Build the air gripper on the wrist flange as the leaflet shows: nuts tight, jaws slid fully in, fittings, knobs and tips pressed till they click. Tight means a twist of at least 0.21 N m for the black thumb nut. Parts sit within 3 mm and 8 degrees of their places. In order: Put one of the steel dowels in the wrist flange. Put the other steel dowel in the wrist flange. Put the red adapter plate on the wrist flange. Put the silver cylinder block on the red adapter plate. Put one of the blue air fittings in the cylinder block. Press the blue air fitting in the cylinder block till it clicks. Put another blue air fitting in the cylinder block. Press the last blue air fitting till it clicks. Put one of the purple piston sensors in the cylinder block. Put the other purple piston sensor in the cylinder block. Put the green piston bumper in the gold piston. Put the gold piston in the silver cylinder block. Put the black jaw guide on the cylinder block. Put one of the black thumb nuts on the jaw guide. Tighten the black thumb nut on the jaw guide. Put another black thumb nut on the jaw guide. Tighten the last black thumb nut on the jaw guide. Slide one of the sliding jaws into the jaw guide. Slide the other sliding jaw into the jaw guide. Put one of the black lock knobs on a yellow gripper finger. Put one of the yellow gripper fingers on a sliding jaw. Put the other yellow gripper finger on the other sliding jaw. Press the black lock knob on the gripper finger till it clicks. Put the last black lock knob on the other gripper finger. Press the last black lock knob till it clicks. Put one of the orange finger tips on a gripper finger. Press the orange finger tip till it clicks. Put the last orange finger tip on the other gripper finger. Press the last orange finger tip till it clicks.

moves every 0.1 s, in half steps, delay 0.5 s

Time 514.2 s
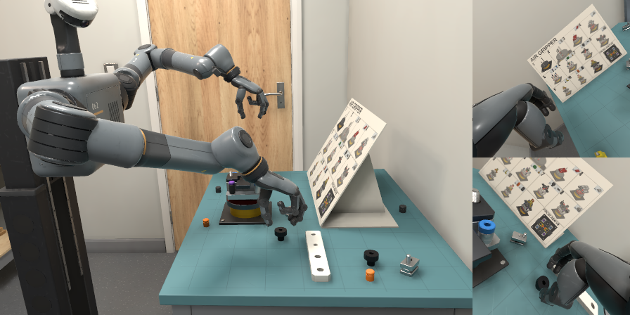C516 R518602466499600501598501518040t517519623i526575624m506575625r487540566e427529405 L509558584500600500401500510041t517482624i526424625m506424625r487460566e413508645

L500500498
R498506500
R498510500
R498512500
R500510498
R500512498
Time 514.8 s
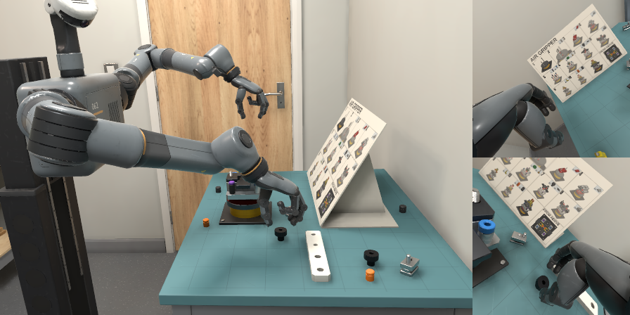C516 R518602466499600501598501518040t517519623i526575624m506575625r487540566e427529405 L509558584500600500400500510041t517482624i526424625m506424625r487460566e413508645

R500512500
R500512500
R500512500
R500512500
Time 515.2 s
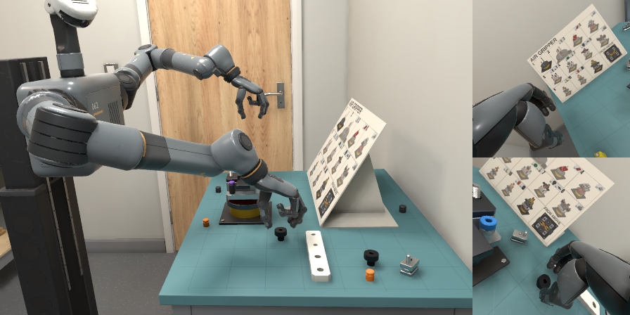C516 R518604466499600501598501518040t517519623i526575624m506575625r487540566e427530405 L509558584500600500400500510041t517482624i526424625m506424625r487460566e413508645

R500512500
R500512500
R500512500
R500512500
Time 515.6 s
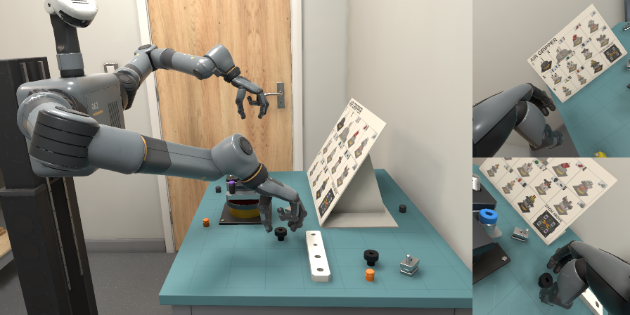C516 R518607466499600501598501518040t517519623i526575624m506575625r487540566e428531405 L509558584500600500400500510041t517482624i526424625m506424625r487460566e413508645

R500510500
R500510500
R500510500
hold
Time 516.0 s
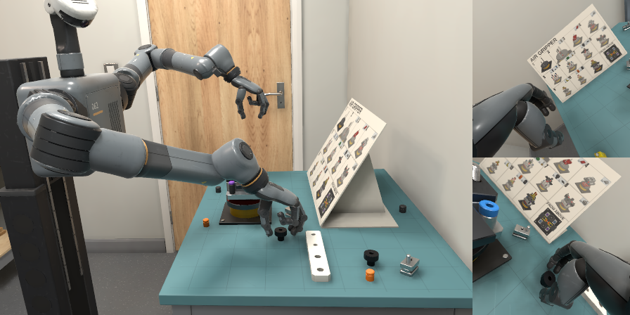C516 R518609466499600501598501518040t517519623i526575624m506575625r487540566e428533405 L509558584500600500400500510041t517482624i526424625m506424625r487460566e413508645

R500502500
R500500500
hold
hold
